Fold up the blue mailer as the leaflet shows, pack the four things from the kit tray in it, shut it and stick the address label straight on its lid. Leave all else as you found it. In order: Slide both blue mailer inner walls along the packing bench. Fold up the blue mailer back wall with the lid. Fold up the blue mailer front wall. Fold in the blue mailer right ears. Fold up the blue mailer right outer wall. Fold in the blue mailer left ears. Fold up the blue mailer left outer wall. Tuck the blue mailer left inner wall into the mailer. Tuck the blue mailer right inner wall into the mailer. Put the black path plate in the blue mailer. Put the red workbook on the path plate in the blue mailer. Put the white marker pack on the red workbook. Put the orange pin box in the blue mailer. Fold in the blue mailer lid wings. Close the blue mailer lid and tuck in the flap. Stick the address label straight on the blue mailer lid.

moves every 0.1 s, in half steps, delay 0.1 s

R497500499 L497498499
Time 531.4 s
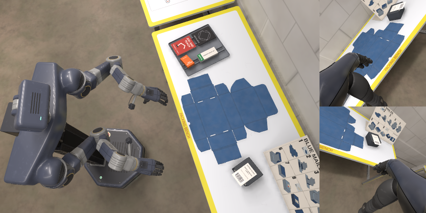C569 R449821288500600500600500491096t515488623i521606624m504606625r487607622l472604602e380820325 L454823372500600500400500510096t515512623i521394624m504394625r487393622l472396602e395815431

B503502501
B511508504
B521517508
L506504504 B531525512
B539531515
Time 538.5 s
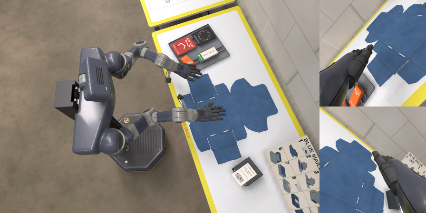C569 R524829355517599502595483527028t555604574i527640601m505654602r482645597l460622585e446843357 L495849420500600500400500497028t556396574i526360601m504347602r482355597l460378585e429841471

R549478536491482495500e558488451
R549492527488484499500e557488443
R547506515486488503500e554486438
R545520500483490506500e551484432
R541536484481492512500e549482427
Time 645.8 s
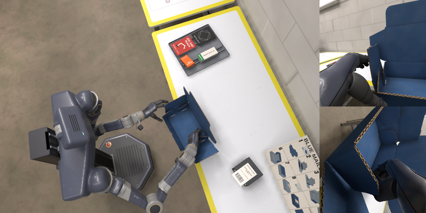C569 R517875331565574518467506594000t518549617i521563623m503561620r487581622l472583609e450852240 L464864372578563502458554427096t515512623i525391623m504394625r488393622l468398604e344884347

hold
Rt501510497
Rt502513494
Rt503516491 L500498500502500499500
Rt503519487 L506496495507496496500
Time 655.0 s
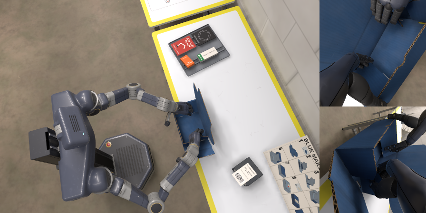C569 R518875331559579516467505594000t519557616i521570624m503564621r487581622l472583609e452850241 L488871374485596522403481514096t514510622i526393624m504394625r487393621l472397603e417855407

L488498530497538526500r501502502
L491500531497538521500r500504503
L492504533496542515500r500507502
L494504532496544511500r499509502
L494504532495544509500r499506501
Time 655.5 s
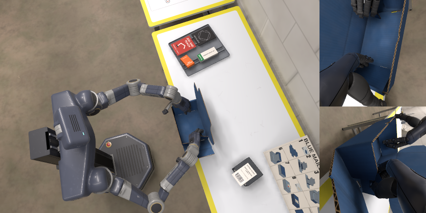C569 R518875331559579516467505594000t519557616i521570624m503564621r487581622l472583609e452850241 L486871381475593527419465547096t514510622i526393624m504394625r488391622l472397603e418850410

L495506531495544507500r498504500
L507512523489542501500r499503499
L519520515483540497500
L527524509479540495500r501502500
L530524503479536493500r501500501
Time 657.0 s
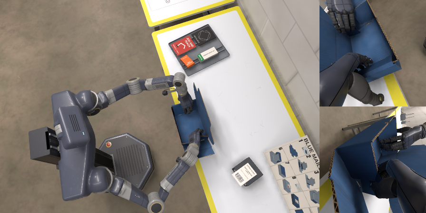C569 R518875331559579516467505594000t519557616i521570624m503564621r487581622l472583609e452850241 L492877387492598519461479590080t514493624i522398625m504399626r487400623l471407608e419848411

Li499508501m500506500r500516501l499497499
Li499507501m500504500r500516500
Li500506500m500503500r501515500
Li500506500r501513499l499500500
Li500505500r501510499l500501500
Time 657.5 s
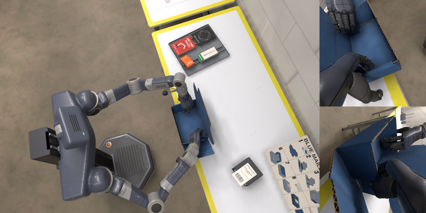C569 R518875331559579516467505594000t519557616i521570624m503564621r487581622l472583609e452850241 L492877387492598519461479590062t515487624i521409627m504409626r487417625l470405607e419848411

Li500506500
Li500505499l501503501
Li500504499r501506499l501505501
Li500504499l501505501
L503500501501502493500l501503500
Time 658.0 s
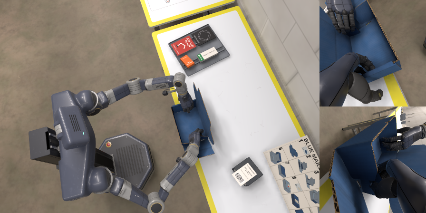C569 R518875331559579516467505594000t519557616i521570624m503564621r487581622l472583609e452850241 L492877387492598519461479590058t515487624i521418626m504410626r488420624l471411609e419848411

L507504501501508479500l501504500
L512506501502510468500l501505500e471528514
L514508502501510466500
L513510500501512466500
L515508499503512465500
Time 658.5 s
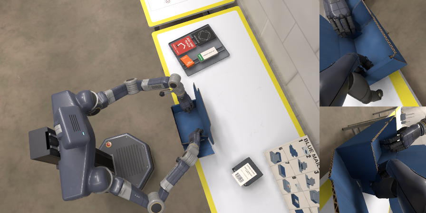C569 R518875331559579516467505594000t519557616i521570624m503564621r487581622l472583609e452850241 L496878387517597520465487593057t515487624i521420625m504410626r488423623l472417609e414854413

L514508497503512465500
L513510500501512466500
L511508499501510475500
L504504500501504488500
Li499501500
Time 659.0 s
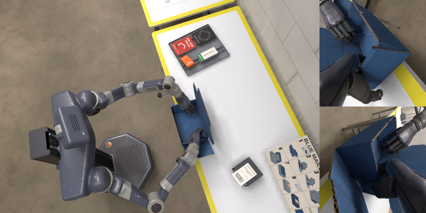C569 R518875331559579516467505594000t519557616i521570624m503564621r487581622l472583609e452850241 L501880387545588518472494596057t515487624i521419625m504410626r488425623l472417609e406863412

hold
L500500500500500500500
Lt500484500i500499500m500513499r499513498l500514501
Lt499479500m499510501r499515496l499514501
Lt502468492i501501500m500515497r500502498l499514500
Lt505467488i501509501m501515496r501502500l501513498
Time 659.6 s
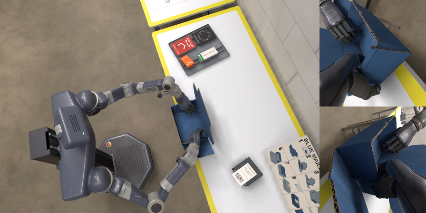C569 R518875331559579516467505594000t519557616i521570624m503564621r487581622l472583609e452850241 L501880386545587518472495596036t515470624i520419625m503420626r487434621l472430610e405864412

Lt506468485i502511500m501514496r501511498l502513498
Lt505469481i502515498m501514495l503512497
Lt503470479i501515497m500513494l503512496
Lt502470479i499514496m500513494r500508498l503512496
Lt501472481i498514495m500512493l503511496
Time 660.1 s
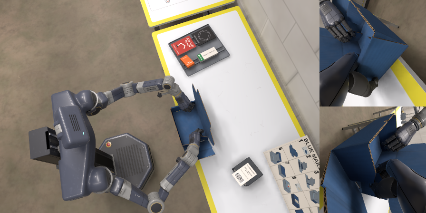C569 R518875331559579516467505594000t520557616i521570624m503564621r487581622l472583609e452850241 L501880387545587519473493596004t518456619i523437624m504438620r487439621l473441608e405863412

Lt500471481i498514495m501512493r500504499
Li499514494
Li499513495
hold
L499500494
L496512491498496496500
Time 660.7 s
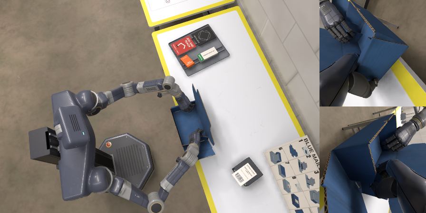C569 R518875330559579516467505594000t520557616i521570624m503564621r487581622l472583609e452850241 L501881387545587519473493596003t518458620i523439623m505440619r487440621l473443608e405863412

L494524487498494496500
L490536485497494499500
L490538485498496501500
L494536487t508469481r500503499
L496534488497500504500t510469481r500505499
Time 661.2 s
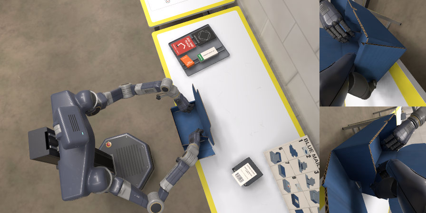C569 R518875330559579516468506594000t520557616i521570624m503564621r487581622l472583609e452850241 L500882386548585521469494595003t512460619i522442622m505442618r487441621l470444608e403866411

Lt512469481r501506499
Lt512468481
L496540491t506479490i499506498m500505498r500503499l505505498
L495550489498500501500
L494554492
L495552494
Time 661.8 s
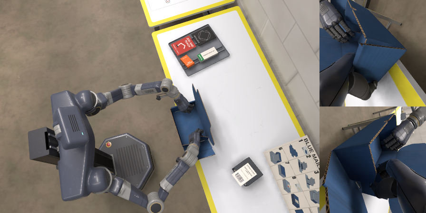C569 R518875330559579516468506594000t520557616i521570624m503564621r487581622l472583609e452850241 L500882386548585520469495595004t513463620i522444622m505444617r487443621l471445607e402867411

Lt507477490
L497550495500502500500t505486495i500502499m500502499l503502499
hold
hold
Lt506485495
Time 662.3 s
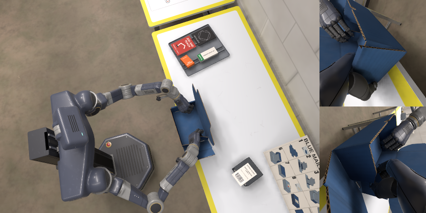C569 R518875330559579516468505594000t520557616i521570624m503564621r487581622l472583609e452850241 L500883385547586521468494595005t511465621i521445621m505445616r487444620l473446606e403867410

Lt502505501r500502499
hold
Lt502505501
Lt502505501
hold
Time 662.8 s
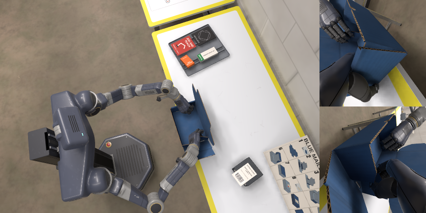C569 R518875330559579516467505594000t520557616i521570624m503564621r487581622l472583609e452850241 L500884384547586520469495595009t513472622i521449619m505446616r487446619l475447606e403867410

Lt501503500
Li500498501
L494542505
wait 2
L496548504
L496554504
hold
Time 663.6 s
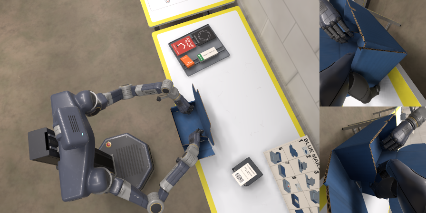C569 R518875330559579516467505594000t520557616i521570624m503564621r487581622l472583609e452850241 L500884384546586520469495595013t514475622i520449619m505446616r487446619l475447606e403867410

hold
hold
L495554507
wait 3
L494552510t500507500
L493552512t501507500
Lt502505499
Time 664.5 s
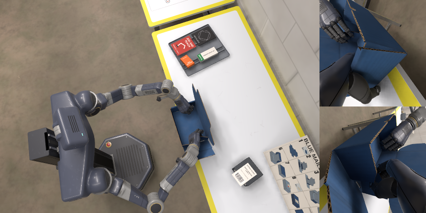C569 R518875330559579516467505594000t520557616i521570624m503564621r487581622l472583609e452850241 L500884384546587520469495595018t514480622i520449618m505446616r487446619l475447606e403867410

hold
hold
Lt506507502i500512492m500511492r503512493l505510494
Lt506512503
Lt504515502m500510491r502512492l504510494
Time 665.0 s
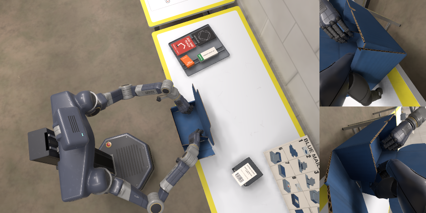C569 R518875330559579516467505594000t520557616i521570624m503564621r487581622l472583609e452850241 L500884384545587520469494595019t518486623i519451617m505450613r489451617l477452603e403867410

Lt501514501i502510494m500510491r501512492l503509493
Lt500507500m501510491l503509494
L495548516503498492500t502496500i502510494m501510491
Lt506485498i502509493m501510491
hold
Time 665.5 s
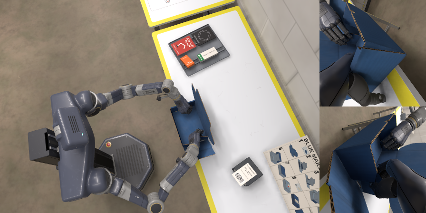C569 R518875330559579516467505594000t519558616i521570624m503564621r487581622l472583609e452850242 L499884383545587517472495596024t517494624i519455615m505454609r489456614l479458600e403867410

hold
R499512503 Lt498496499i502508494
Lt497498499i502509493
L501548515t497500499i502510493
L501546515t497502500i502510493
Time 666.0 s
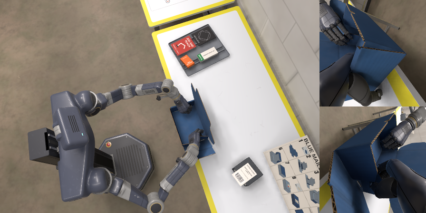C569 R518875330559579516467505594000t519558616i521570624m503565621r487581622l472583609e452850242 L499884384545587517473496596015t515485622i519456613m505455609r489457613l479459600e403867410

L499532516505492493500t499504501i502510493
L500514518504490496500t501503501i502510492
L500498518
L500484518
L499484512504490496500
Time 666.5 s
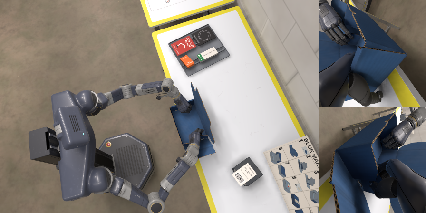C569 R518875331559579517467505594000t519558616i521570624m503565621r487581622l472583609e452850241 L499883385546587516472497596018t515490623i520457613m505456608r489458613l480459599e403867410

Rt500501500
L499500507
Rt499503500
Rt500509496m501494498 L502502508506494499500
Rt500515492
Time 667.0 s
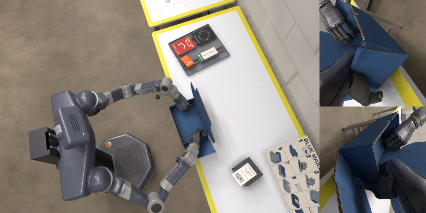C569 R517875331559579516467505594000t518551620i521565623m503563621r487581622l472583609e452850241 L499881385546587517470497595016t515490623i520459611m505457607r490459612l481460599e402867411

Rt501521487i500492498 Lt499481501i500508492m500509490r501508492l502506494
Lt496481501i500509492r501510491
Lt494484500l502506494
Li500509492m500509490r501510492l502506494
hold
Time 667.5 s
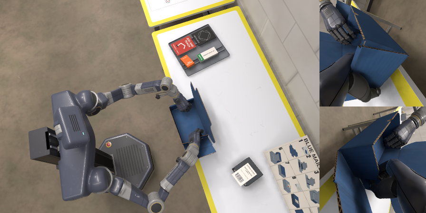C569 R518875331559579516467506594000t518553619i521566624m503564621r487581622l472583609e452850241 L499881385546587516471498596006t511481625i520460610m505458606r490461610l481461597e402867411

Lt498490499r501509492
Lt499490499m500508491l501506495
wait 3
Rt497478506i500508500m500508499r500497500l500497500
Rt500476506i499507499m500507498
Rt504474506i498507498m501507498 L503504505
Rt500478502i500510500m500511501 Lt501487499i500506494m500504495r500503498l500502498
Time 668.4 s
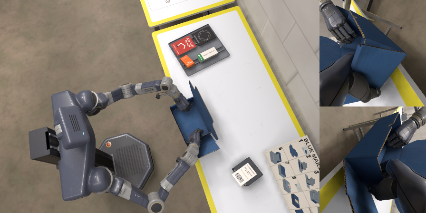C569 R518877331558580515467506594016t516539623i521571623m503569620r487579622l472581609e452850241 L499882386546587518470497595007t511484625i520462609m505461603r490465606l482465594e402867411

Rt497480499i501507501m500509503 Lr500502498l501502497
Rt494482498i501503502 Ll501503496
Rt493489497m500501501 Lt500487499l501503496
Rt494494498 Lt499487499m500505494r501503497l501503496
Rt499505501m500499501 Ll501503496
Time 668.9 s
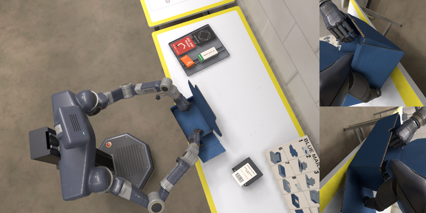C569 R518877331559580515467506594053t512511623i521579624m503579622r487579622l472580609e452850241 L499882386546587520468495595007t511484625i520462609m505461603r490465606l482466592e402867411

Rt503510502
Rt504511502i500499501m500499502
Rt503507501
R496498500499500503500t502504500
R480488501496502515500m501499501 L498504501
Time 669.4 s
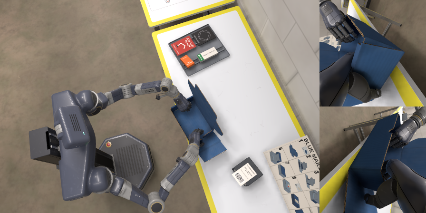C569 R518877331559580515467506594043t514521625i521578625m503578624r487579622l472580609e452850241 L499882386546587520468495595008t511485625i520462608m505462602r491466606l482467591e402867411

R465478502496506529500 L498506501
R457480494494506534500 L498508501
R455486486494506534500e511476499 L499508498
R456490484494506534500 L499508498
R461492484495504531500 L499508498
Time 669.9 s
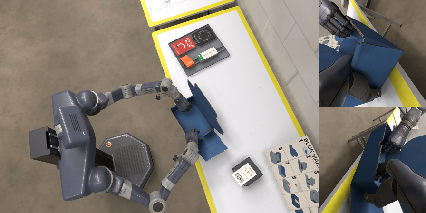C569 R508873329538592510470502595040t515523624i521578625m504578625r487579622l472580609e455845242 L499883386546587519468496595008t512485625i520462608m505462602r491466605l482468590e401868410

R475496490496502520500
R487498497499500507500 L499508503t500487499r501503497
Ri502500500 Lr501504496
Ri503500500 Lt499487499r501505495
R500500500i502500500 Lt498487499
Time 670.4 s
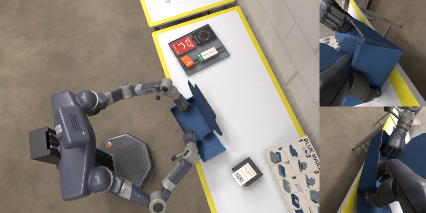C569 R502872327523597507473500596040t515523624i520578625m504578625r487579622l472580609e455844242 L499884385547587518470497595008t512484625i520462608m505461602r491466605l482467590e401868410

R518500500499490498500 Lt497486499
R538498504499480498500
R547498506500478500500
R545498505502480499500
R526498503501488497500
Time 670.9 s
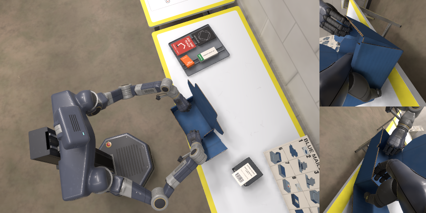C569 R509872328522597509462500592040t515523624i522578625m504578625r487579622l472580609e459840248 L499884386545587519469496595008t512485626i520462608m505462602r491467605l483468590e402868410

R507498501
hold
R499500498500500500500
hold
hold
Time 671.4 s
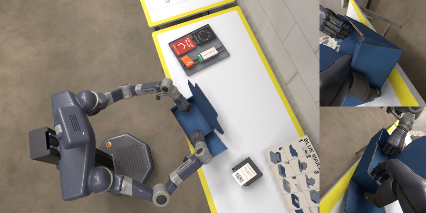C569 R513872328522597511457500590040t515523624i522578625m504578625r487579622l472580609e460839252 L499884386545587519469496595008t512485626i520462608m505462602r491467605l483468590e402868410

Rt500508500i500497500m500497500
Rt499509499i501497501m499497501
Rt500512498i501494499m499494499
Rt501511498i501494499m500494498
Rt501511497i500494499m500494498
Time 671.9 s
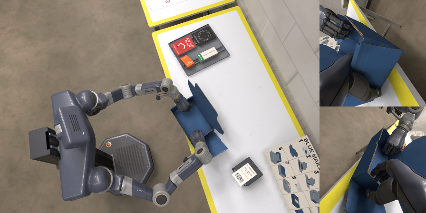C569 R513872328522597511457500590024t515533623i523573625m503572625r487579622l472580609e460839252 L499884386545587519468496595008t512485626i520462608m505462602r491467605l483468590e402868410

Rt501510497i499494499m500494498
Rt501510497i499494499m500494498
Rt502508498i499494499m500495498
Rt502508498i500494498m500495498
Rt502508497i500494498m500495498
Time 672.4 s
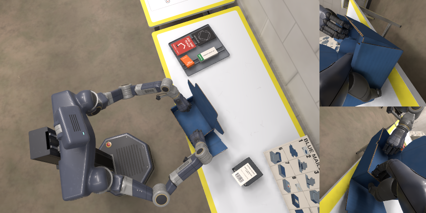C569 R513872328522597511457500590001t517547620i522563624m504564622r487579622l472580609e460839252 L499884386545587519468496595008t512485626i520462608m505462602r491467605l483468590e402868410

Rt503510496i500494498m501495498
Rm501495498
R499500503t505522489i499495498
R501504506495500509500t505524488
R505508511490500516500t504525486
R507514514489500519500t505527482
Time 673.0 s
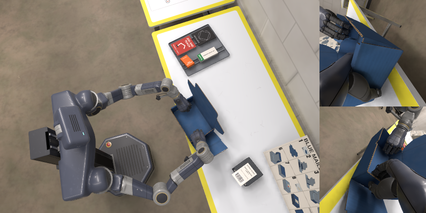C569 R513873328517598509457500590000t518551620i522564623m504565622r487579622l472580609e461838253 L499884386545587519468496595008t512485626i520462608m505462602r491467605l483468590e402868410

R504514513490500516500t505528481m500492497
R502510508494500510500t506528480
hold
hold
L500514500t500486499e492506502
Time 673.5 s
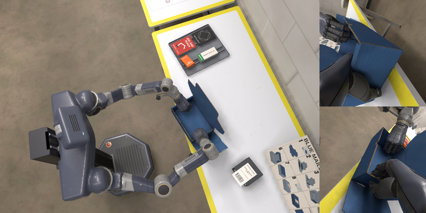C569 R514874330508600504456500590000t517553619i522564623m504568622r487579622l472580609e464833263 L499884386544588519468496595008t512485626i520462608m505462602r491467605l483468590e402867410

L500524500t498491500i500504497m500503497r501503497l500501499
L500534500
L500542500
L500544500
hold
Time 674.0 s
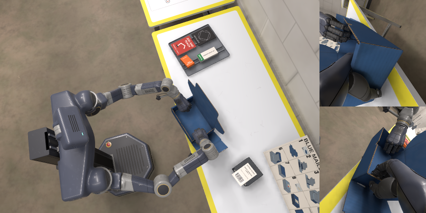C569 R514874330508600504456500590000t516553619i522564623m504568622r487579622l472580609e464833263 L499884386544588518468496595009t511486626i520462608m505462602r491467605l483468590e402867411

hold
hold
Lt503501500
Lt503505500
Lt504505500
Lt504505500i500502498m500502498r500502498
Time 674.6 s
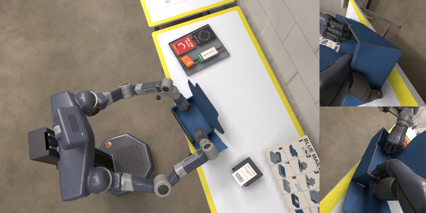C569 R514874330508600504456500590000t516553619i522564623m504568622r487579622l472580609e464833263 L499884386544588518469496595013t513490626i520462608m505462602r491467605l483468589e402867411

Lt504505500
Lt503505500
Lt501505499
Lt500505499
hold
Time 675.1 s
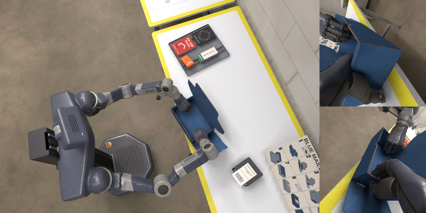C569 R514874330508600504456500590000t516553619i522564623m504568622r487579622l472580609e464833263 L499885386544588518469496595022t516499625i520462608m505462602r491467605l483468589e402867411

hold
L498542505510498497500
L495544509515498499500
L495546512516498501500t499502500
L493548512517496503500t498501500i500502498m500502499r500502499
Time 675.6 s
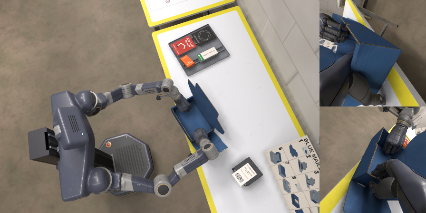C569 R514874330508600504456500590000t516553619i522565623m504568622r487579622l472580609e464833263 L499885386543588522469492595027t515503624i520460609m505461602r491467605l482468589e403866411

L492548515520496504500t498501500i500503498
L492550515521494505500
L492550515517492503500
hold
hold
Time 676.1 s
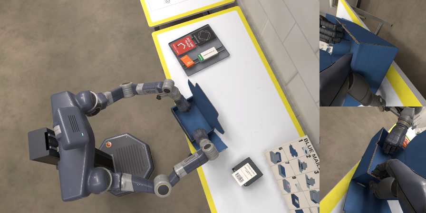C569 R514874330508600504456500590000t516553619i522565623m504568622r487579622l472580609e464833263 L498885387541588526472485595033t514506624i520457611m505459603r490465606l482468590e405864412

hold
Lt500497501i500498502m500499502r500498502l500499502
hold
Lm500499502l500499502
Li500498501m500498502r500498502l500499502
Li500498501r499498502l500499502
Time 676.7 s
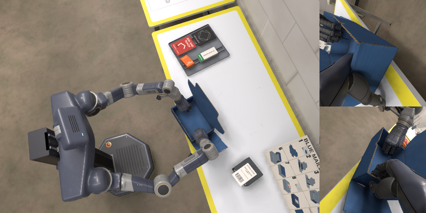C569 R514874330508600504456500590000t516553619i522565623m504568622r487579622l472580609e464833263 L498885388538588528471483594035t514505624i520454613m505456605r490462609l482466592e405864412

Lt500499500i500498501m500498502l500498502
Li500498501r499498502
L497546508i500498501m500498502l500498501
hold
Li500498501m500498502r499498502l499498501
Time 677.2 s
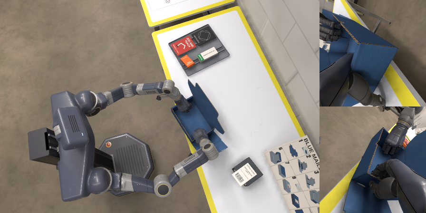C569 R514874330508600504456500590000t516553619i522565623m504568622r487579622l472580609e464833263 L497885388537588530469482593037t514505624i520452613m505453608r489459612l481463595e405864412

hold
Lm500498502r499498502l499498501
L496542506i498487506m500489507r497487507l499491506
L498522505i497488506m500488507r497487507l500490506
L499500503i497488506m500488507r498487506l500489506
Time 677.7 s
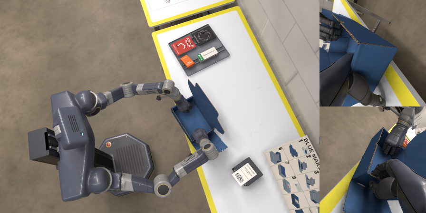C569 R514874330508600504456500590000t516553619i522565623m504568622r487579622l472580609e464833263 L497885388536588530469481593042t514505624i520450613m505445614r486450618l479457600e405864412

L499482503499492489500i497487505m501487506r500488503l500489505
L497468504489484487500i499487505m501487505r501489502l499488504
L495460503483480488500i501486504m501489502r502489501l499488503
L495462503484480490500i501486503r503493501l499490503
L496478502490488494500i502491503m499498501r502495500l498491502
